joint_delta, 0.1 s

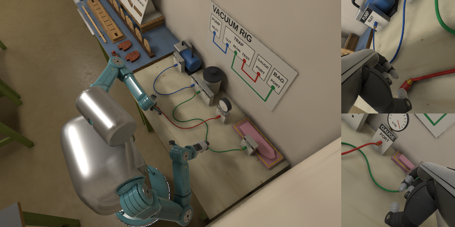R joints 29 21 -38 138 1 -107 42, 432 -127 93, 12 0 -99, 99 2 12, 14, tips 17 26 106, 17 68 108, 6 43 74. L joints 73 56 -96 137 35 -111 117, 362 294 24, -14 15 -98, -75 -66 1, 15, tips 17 -26 107, 17 -68 108, 6 -44 74. Torso joints 277. Base. Camera 172 -425 1179, 19 46 -87, 88 -48 -6

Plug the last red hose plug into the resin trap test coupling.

R500500500500500500500499t500500500i501501500m500500499 L497500500501499497506501t500500500i500500500m500500500
